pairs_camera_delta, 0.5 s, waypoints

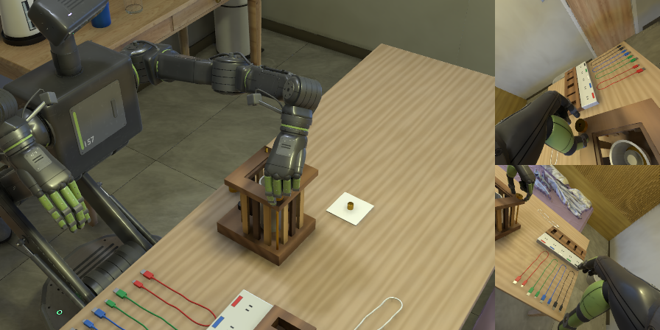R -354 80 1207, 3 77 64, 80 36 -47, 96, tips 15 -12 123, 21 106 124, 4 106 125, -13 107 122, -28 104 102. L 65 61 1357, 3 77 63, 38 -60 71, 20, tips 15 -22 124, 15 -72 125, 7 -44 74, -10 -41 66, -21 -40 59. Base. Camera 1128, -3 -77 -64

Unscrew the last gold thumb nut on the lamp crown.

R: position x=+0 y=+0 z=+0 rotation rx=-0.1 ry=+0.0 rz=+0.0 | L: position x=+0 y=+0 z=+1 rotation rx=+0.1 ry=-0.1 rz=-0.3 grip=-10 thumb thumb_x=+0 thumb_y=-7 thumb_z=+0 index index_x=+0 index_y=+8 index_z=+0 middle middle_x=+0 middle_y=+1 middle_z=+0 ring ring_x=+0 ring_y=+0 ring_z=+0 little little_x=+0 little_y=+0 little_z=-1 | base forward=+0 left=+0 turn_left=+0.0
